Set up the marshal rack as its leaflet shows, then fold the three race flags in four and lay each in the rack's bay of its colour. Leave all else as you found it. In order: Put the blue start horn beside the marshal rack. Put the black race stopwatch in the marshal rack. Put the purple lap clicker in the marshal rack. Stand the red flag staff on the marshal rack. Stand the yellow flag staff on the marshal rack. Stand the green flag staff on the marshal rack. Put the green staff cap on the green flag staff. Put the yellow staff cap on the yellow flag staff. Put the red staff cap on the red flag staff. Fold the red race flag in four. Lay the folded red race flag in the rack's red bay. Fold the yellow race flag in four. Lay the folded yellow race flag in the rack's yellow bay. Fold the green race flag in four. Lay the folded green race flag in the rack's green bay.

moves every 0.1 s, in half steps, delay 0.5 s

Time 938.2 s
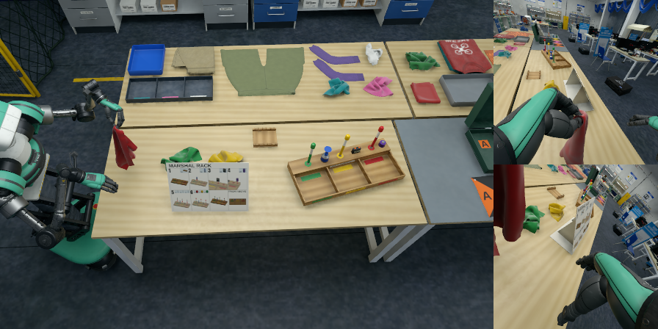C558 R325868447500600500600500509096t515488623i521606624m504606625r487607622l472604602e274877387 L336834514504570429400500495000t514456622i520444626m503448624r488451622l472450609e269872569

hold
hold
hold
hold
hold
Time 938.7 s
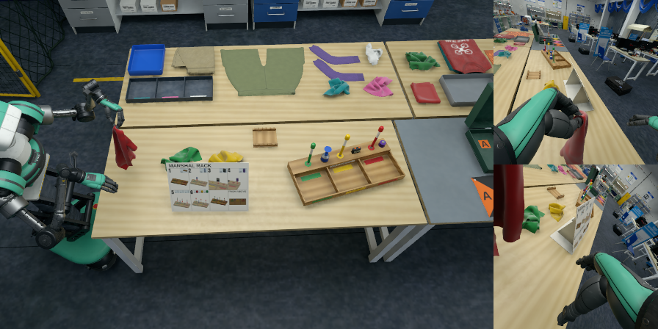C558 R325868447500600500600500509096t515488623i521606624m504606625r487607622l472604602e274877387 L336834514504570429400500495000t514456622i520444626m503448624r488451622l472450609e269872569

hold
R503502506506498503500t500502500i500499500m500499500r500499500l500499500 L498498498500504500500
R507506511514494505500t500508502i500496501m500498500r500496500l500498501e495500491 L498498498500510500500
R510510517519490508500t500502501m500497500l500498501e490498483 L498496498500516500500
R512514521523488510500t500503501i500496501r500498500l500500501e488496481 L498496500500518500500
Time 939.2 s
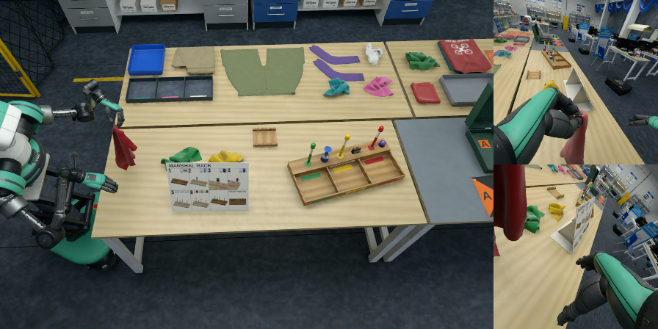C558 R325868447500600500600500509096t515488623i521606624m504606625r487607622l472604602e274877387 L336834514504570429400500495000t514456622i520444626m503448624r488451622l472450609e269872569

R512514523527488513500t500502500m500499500r500497500l500498502e487506493 L496496500500518500500
R512514523527488513500t500509501i500495501m500499500r500495500l500496502 L496498500500520500500
R512514523527486511500t500503500i500497500m500495500r500496500l500499501 L498498500500520500500
R512516523527486511500t500502500i500496500r500495500l500499500 L498498500500520500500
R514516523527488513500m500495500r500497500 L498498500500520500500
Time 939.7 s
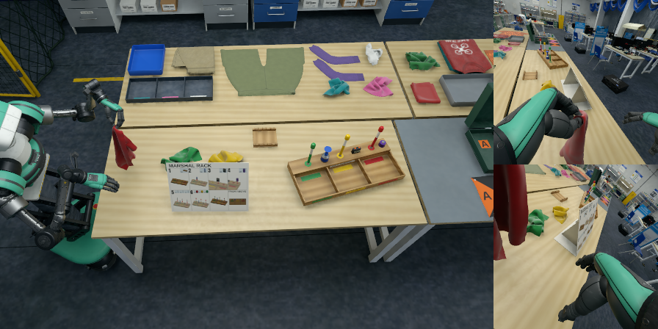C558 R326869449497600507599502513095t515493624i521602625m504604625r488603622l472603603e273877386 L336833513499570429400500502000t514456622i520444626m503448624r488451622l472450609e270871569

R514514523527488513500t500503500i500497500m500495500r500496500l500495502 L496498498500520500500
R512516523527488513500i500497500m500495500r500497500l500497501 L498498498500520500500
R512516523527488511500t500504500i500499500m500499500r500496500l500497501 L496500498500520500500
R512516525527488511500t500517500i500492500m500496500r500497500 L496498500500520500500
R514516525527488511500t500502500i500497500m500495500r500496500l499499500 L496498500500520500500
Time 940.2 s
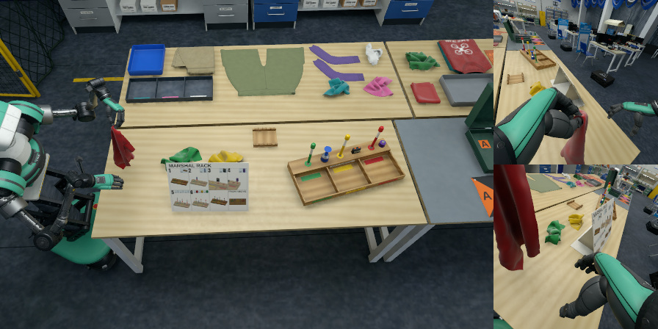C558 R329873456484594529596508526085t515498625i521597626m504600625r488598622l472600605e270881386 L335833513487570430402500518000t514456622i520444626m503448624r488451622l472450609e271869568

R514518525527488511500t500501499i500497499r500496500l499501500 L496498500500520500500e506484503
R512518525525488512500t500498499i500497499m500495500r500495500l499500500 L498500498500520500500e505482509
R512516525525488512500t500501500i500499500m500499500 L498498500500518500500e505482509
R514516525527488511500t500513500i500494501m500495500r500496500l500497500 L498498500500518500500e506482505
R514516523527488511500t500503500i500496500r500497500 L496498500500520500500e504480504
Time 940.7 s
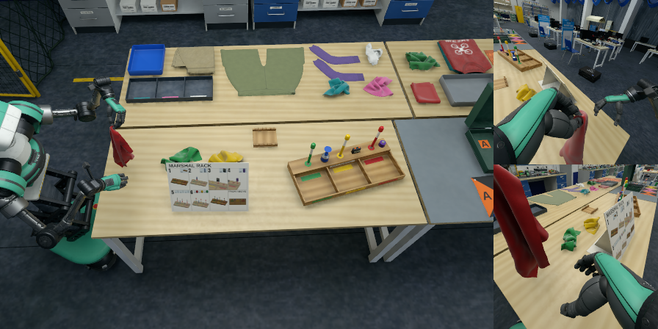C558 R331877463471583547592511538074t515504625i521592626m504595625r488592622l473590609e268886391 L334833513475570434406500535000t514456622i520444626m503448624r488451622l472450609e273867566

R512518523527488511500t500506500i500495500m500498500r500495500l500496500 L494498499500520500500e504480504
R512518525525488512500t501516498i500489499m500494500 L494498499500520500500e506480503
R512520527525488512500t500502500i500496500m500495500r500496500l500497500 L496498500500520500500e508480501
R514518527527488513500m500495500r500497500l500497500 L498498498500520500500e508480499
R514516525527488511500t499494500i500501500m500496500r500496500l500496500 L498498498500518500500e508480497
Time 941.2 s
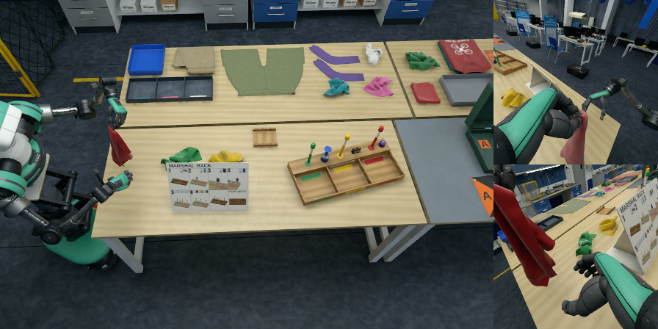C558 R334881470457567561586509551063t515509625i521587626m504588625r488586622l473588609e268891398 L332832513464570439414500551000t514456622i519444626m503448624r488451622l472450609e275863567

R510512523521490508500 L496496498500516500500e506480499
R506512519517492508500t500501500i500498500l500499500 L496498498500512500500e504482500
R505510514513494507500t500502500r500499500l500499500 L496498500500510500500e502486504
R505508511510496505500t501508500i500496500m500498500 L498500500500508500500e500488504
R503506506t500502500i500499500m500499500
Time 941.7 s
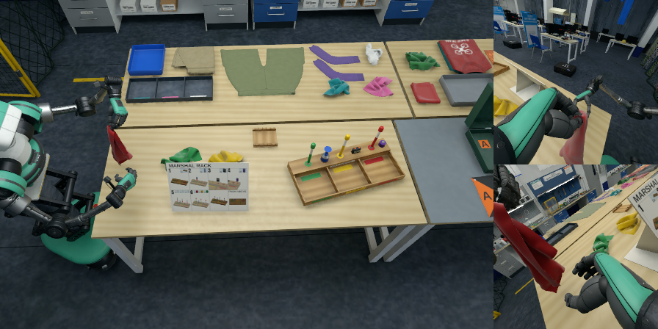C558 R337885476443546568578505562046t515518624i521578625m504580625r488580622l473582609e270893407 L331832513454570446424500565000t514456622i519444626m503448624r488451622l472450609e277857567

R502500502502500500500t500498500
Ri500502500
Ri500501500
Rt500499500
hold
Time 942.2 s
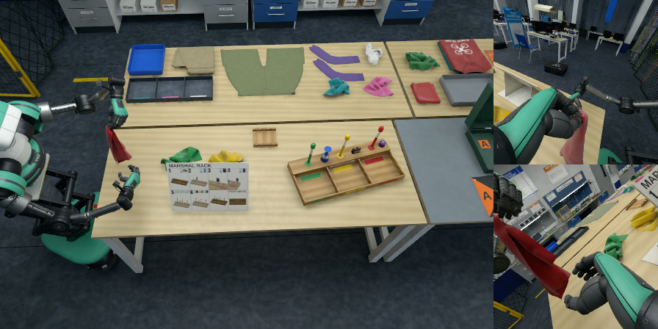C558 R339887481436532570574500568043t515519624i521576625m504577625r488577622l473579609e273892414 L330832513448571452432500573000t514456622i519444626m503448624r488451622l472450609e278853568

hold
hold
hold
R489502507t500502500i500498500m500498500r500498500l500499500
R476506516500502500500t500505500i500495500m500495500r500495500l500496500
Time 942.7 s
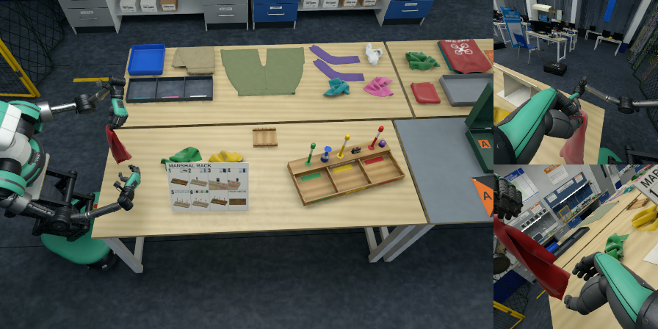C558 R339887481436531570574500568044t515517624i521576625m504576625r488577622l473579609e273892414 L330832513448571452432500574000t514456622i519444626m503448624r488451622l472450609e277853568

R464508525t500501500i500498500m500498500l500495500
R455508530500504500500t500509499i500496500m500498500
R453510534500504500500t500501500i500499500m500498500l500499500
R455512534t500506499i500496499l500499500
R461512533500502500500t501514497i500491498m500494499e472518493
R469512533t500499500i500501500m499500500e481510484
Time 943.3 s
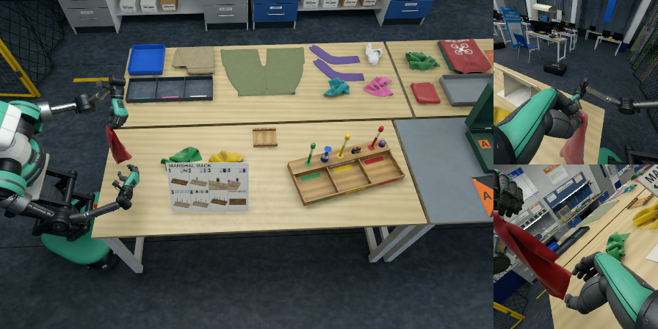C558 R336888483436531571574500567038t515520624i521573625m504573625r488574622l472577609e271893414 L330832513448570452432500573000t514456622i519444626m503448624r488451622l472450609e277853568

R475512530t500495501i500503501m500501500e487506489
R480510524
R484506519
R489506513
R493504507
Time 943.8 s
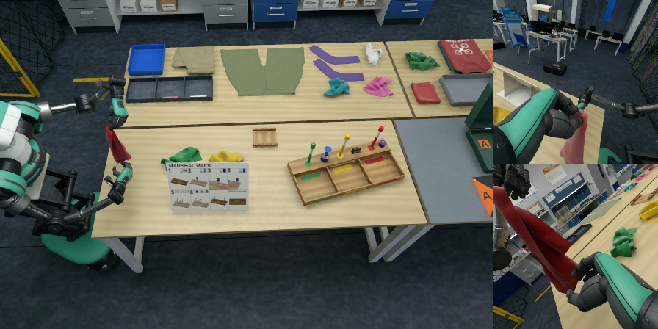C558 R326891492438531572576500565022t516531622i521566624m504569625r488572622l472574609e262900414 L330832513448570452432500573000t514456622i519444626m503448624r488451622l472450609e277853568

hold
hold
Rt500502500i500497500m500498500r500497500l500498500
Rt500504500i500495500m500495500r500495500l500495500
Ri500495500r500495500
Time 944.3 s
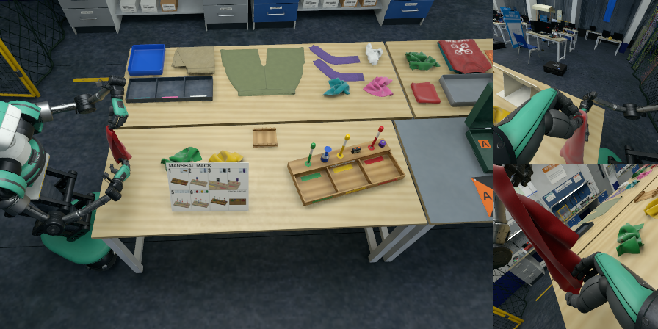C558 R322893497438531572576500565033t515523624i521571625m504571625r488572622l472574609e259901413 L330832513448571452432500573000t514456622i519444626m503448624r488451622l472450609e277853568

Rt500504500i500495500m500495500r500495500l500495500
Rt500503500i500495500m500495500r500495500l500495500
Rt500503500i500495500m500495500r500495500l500494500
Rt500503500i500495500m500495500r500495500l500494500
Rt500504500i500495500m500495500r500495500l500494500
Ri500495500m500495500r500495500l500494500
Rt499504500i500495500m500495500r500495500l500494500
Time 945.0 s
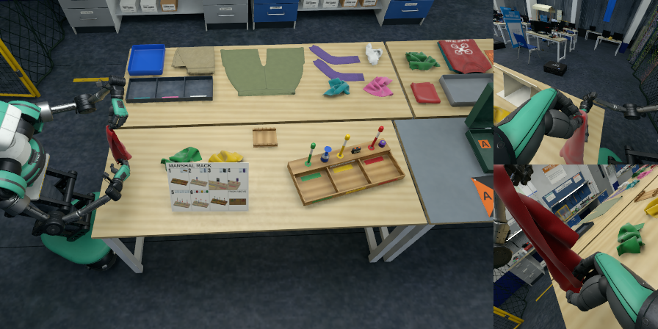C558 R321893497438531572576500565024t515527624i521566625m504566625r488567622l472569609e259902413 L330832513448570452432500573000t514456622i519444626m503448624r488451622l472450609e277853568

Rt499504500i500494500m500495500r500495500l501494500
Rt500504500i500494500m500495500r500495500
Rt500504500m500495500r500495500
Rt500504500i500494498m500495500r500495500l500495500
Rt500504500m500495500r500495500
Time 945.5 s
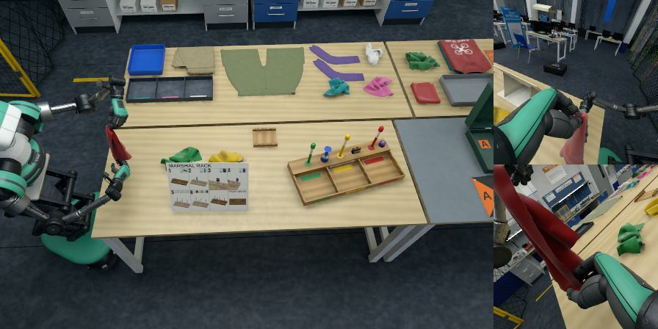C558 R321893497438531572576500565012t516531624i521558626m504558625r488559622l472559610e259902413 L330832513448570452432500573000t514456622i519444626m503448624r488451622l472450609e277853568

Rt500505500i500496499m500495500r500496500
Rt500506500
Rt501507499
Rt501510497i499495498m500496498
Rt503525490i498487495m501492496
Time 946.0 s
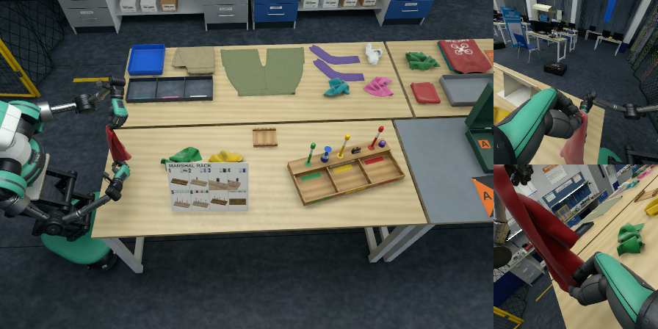C558 R321893497438531572576500565000t515537624i521551626m504551626r488551622l473553610e259902413 L330832513448570452432500573000t514456622i519444626m503448624r488451622l472450609e277853568

Rt505536481i497480490m501489493
Rt506539478i498478489m501488492
hold
Rt505538479m500488493
hold
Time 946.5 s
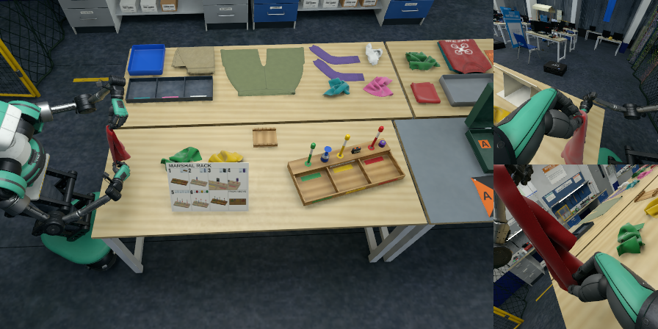C558 R321893497438531572576500565000t514538625i521550626m504548627r488547622l472549610e259902413 L330832513448570452432500573000t514456622i519444626m503448624r488451622l472450609e277853568

hold
hold
hold
hold
hold
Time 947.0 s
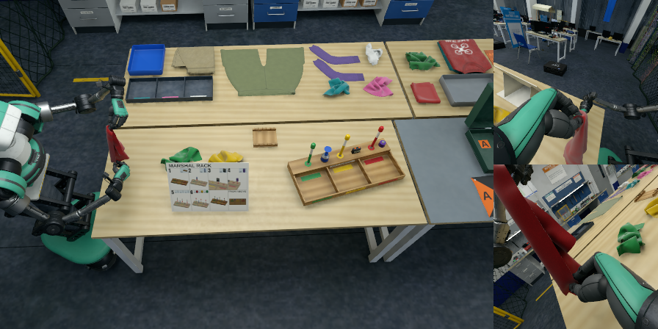C558 R321893497438531572576500565000t514542624i521550626m505547625r488547622l472549610e259901413 L330832513448570452432500573000t514456622i519444626m503448624r488451622l472450609e277853568

hold
hold
hold
hold
hold
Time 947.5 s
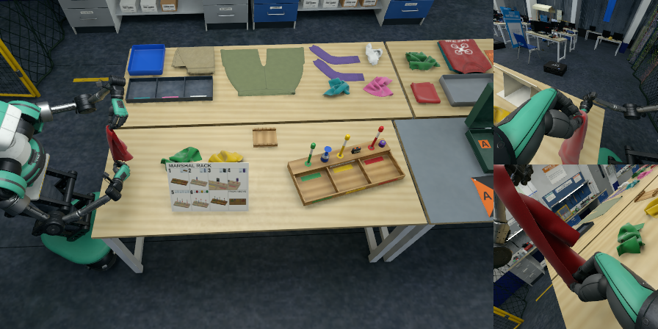C558 R321893497438531572576500565000t514544623i521550626m503546625r488547622l472549610e259901413 L330832513448571452432500573000t514456622i519444626m503448624r488451622l472450609e277853568

hold
hold
hold
hold
hold
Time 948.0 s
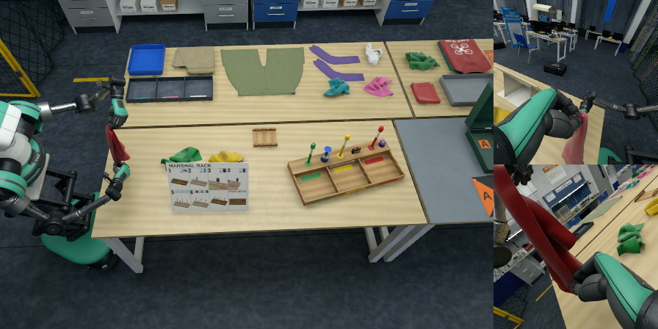C558 R321893497438531572576500565000t514544623i521550626m503546625r488547622l472549610e259902413 L330832513448570452432500573000t514456622i519444626m503448624r488451622l472450609e277853568

hold
hold
hold
hold
hold
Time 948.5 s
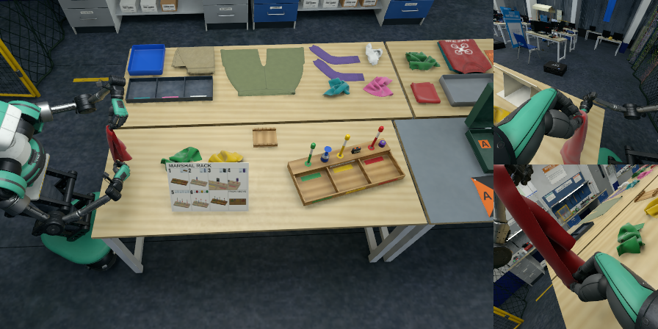C558 R321893497438531572576500565000t514544623i521550626m503546625r488547622l472549610e259902413 L330832513448570452432500573000t514456622i519444626m503448624r488451622l472450609e277853568

hold
hold
hold
hold
hold
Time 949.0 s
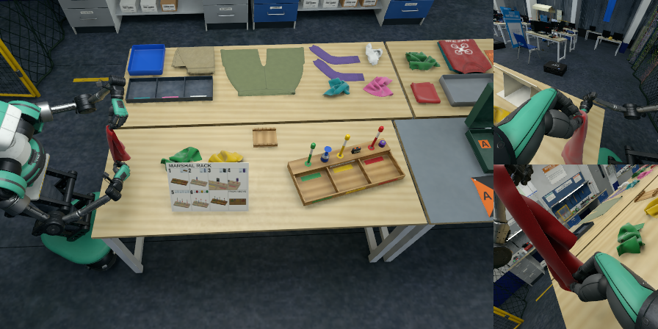C558 R321893497438531572576500565000t514544623i521550626m503546625r488547622l472549610e259902413 L330832513448570452432500573000t514456622i519444626m503448624r488451622l472450609e277853568

hold
hold
hold
hold
hold
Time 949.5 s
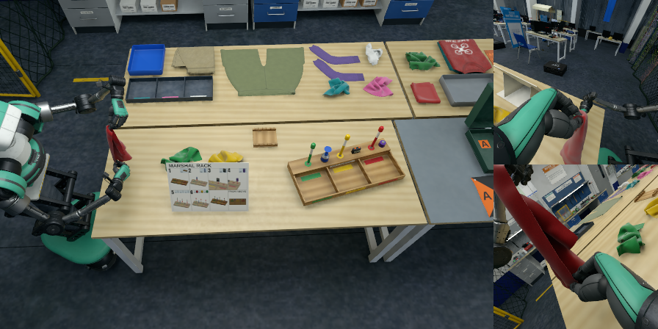C558 R321893497438531572576500565000t514544623i521550626m503546625r488547622l472549610e259902413 L330832513448570452432500573000t514456622i519444626m503448624r488451622l472450609e277853568

hold
hold
hold
hold
hold
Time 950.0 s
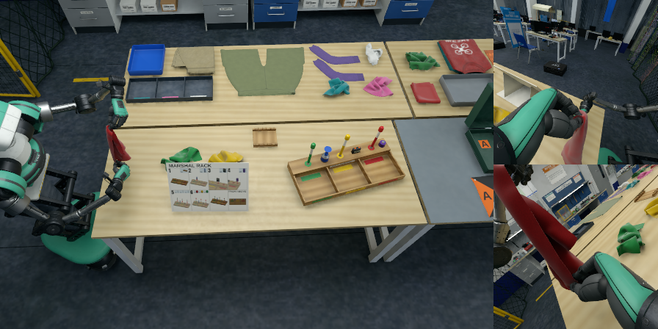C558 R321893497438531572576500565000t514544623i521550626m503546625r488547622l472549610e259902413 L330832513448570452432500573000t514456622i519444626m503448624r488451622l472450609e277853568

hold
hold
hold
R503494492496502498500 L502500500502498498500
R508488483492504495500 L504504500504494496500
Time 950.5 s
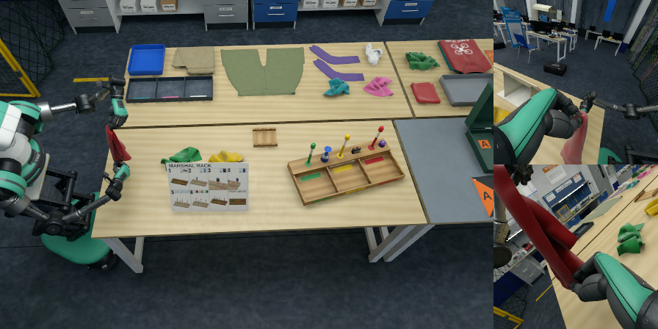C558 R321893497438531572576500565000t514544623i521550626m503546625r488547622l472549610e259902413 L330832513448570452432500573000t514456622i519444626m503448624r488451622l472450609e277853568

R515482473489508493500 L508506501507490495500
R519480470487510491500 L508508501509486495500
R523474464483510490500 L510508501509484493500
R526472458481512488500 L512510501511484493500
R526470456479514488500 L514510501511482493500
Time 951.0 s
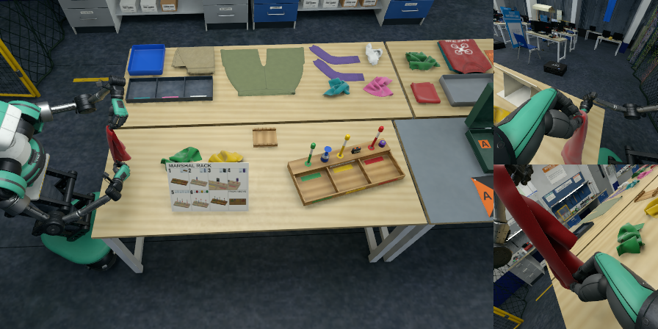C558 R322893497438532572576500565000t514544623i521550626m503546625r488547622l472549610e259901413 L330832513448571452432500573000t514456622i519444626m503448624r488451622l472450609e277853568

R524470458479514488500 L512510501513482493500
R524468458479512488500 L512512501513482491500
R524470458479512488500t506533481 L514512501513482491500
R524472456479512488500 L514512501511482493500
R526472456479514488500 L514510501511482493500
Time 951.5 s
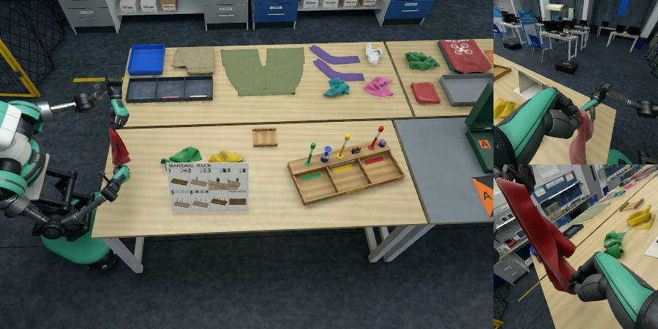C558 R327888489448546572581502558000t514544623i521551626m503546625r488547622l472549610e262898406 L333835513458577452424499565000t514456622i519444626m503448624r488451622l472450609e276854570

R524470458481514488500 L514512499511482491500
R524468460481514488500 L514512499511482491500
R522468460479512488500 L512512501513482493500
R524468460479512488500 L514512501513480493500
R528474462479512490500 L516514497513482493500
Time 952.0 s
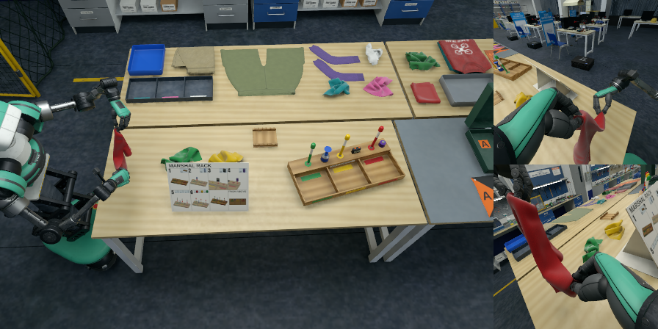C558 R334881477462563567588503548000t514545623i521551626m503546625r488547622l472549610e266892398 L337838514471584455414498552000t514456622i519444626m503448624r488451622l472450609e274854573

R529476467477512492500 L522518496513482495500
R531478473476514494500 L527522494514484495500
R532476477476514494500 L529526493514482497500
R534478479476512496500 L529528491514482497500
R534478477476512496500 L529528491514484497500
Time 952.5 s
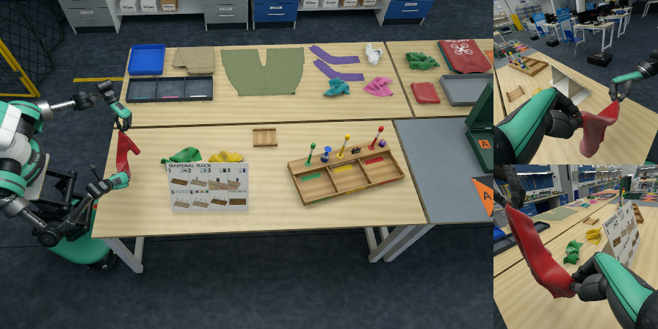C558 R341874467476578558593501537000t514545623i521551626m503546625r488547622l472549610e270885393 L342841514483590460407499537000t514456622i519444626m503448624r488451622l472450609e273854575

R534480479476514496500 L529528493514484497500
R534480479476514494500 L529528493514482497500
R536480481476512494500 L529528493514482497500
R536480481476512494500 L529528493516484498500
R534480481476512496500 L527526492514484497500
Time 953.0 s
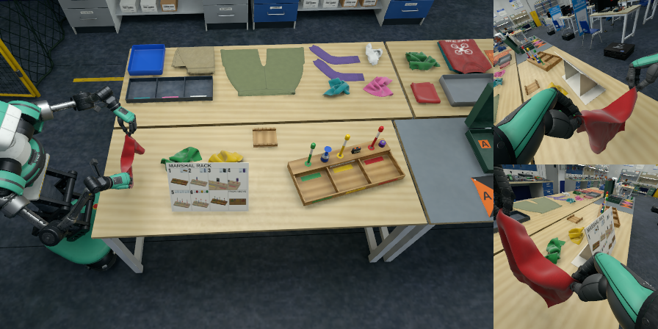C558 R349869459487589543597502526000t514545623i521551626m503546625r488547622l472549610e277877391 L349848513492595469402499522000t514456622i519444626m503448624r488451622l472450609e274854573

R530480481478512496500 L525524492514484497500
R526482484480510496500 L523520494510486497500
R519486488484508497500 L518514496510490497500
R515490489488506497500 L514510497506492499500
R511492493492504497500 L510508499506494499500
